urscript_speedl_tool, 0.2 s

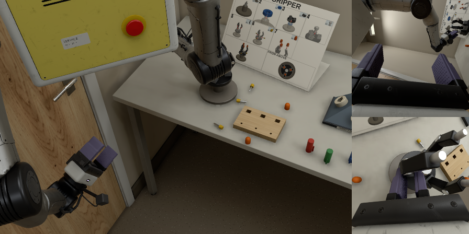R 36 954 1163, 75 66 8, 45 -42 -78, 17. L -262 810 646, 69 -37 62, 10 90 42, 94. Base. Camera 1100, -6 73 68, 100 9 0

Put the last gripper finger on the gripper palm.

speedl(in_tool([-0.025, -0.018, 0.027, 0.00, 0.00, 0.00]), a=5) # right
rq_move(255) # right
speedl(in_tool([0.000, 0.000, 0.000, 0.00, 0.00, 0.00]), a=5) # left
rq_move(0) # left
set_base([0.000, 0.000, 0.00])
